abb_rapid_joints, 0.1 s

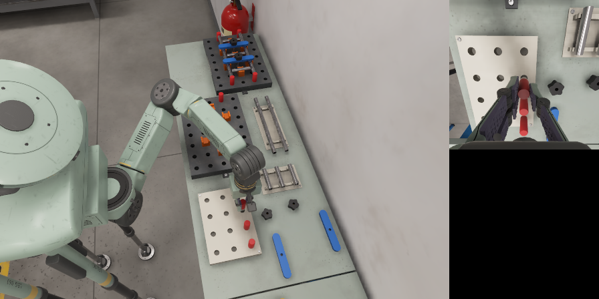R joints -58 110 70 120 63 97 23, 600 -49 85, 0 0 -100, 100 0 0, 18. Torso joints 581. Base. Camera 462 -431 1006, 11 54 -84, 98 -20 0
MoveAbsJ [-58.2,109.7,69.6,119.7,62.7,96.5,23.3], vmax, fine, tool0;
g_MoveTo 18.0;
Set_torso [580.7];
Set_base [0.0,0.0,0.0];

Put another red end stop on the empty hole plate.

MoveAbsJ [-61.7,110.3,65.5,118.0,60.2,100.2,26.5], vmax, fine, tool0;
g_MoveTo 0.2;
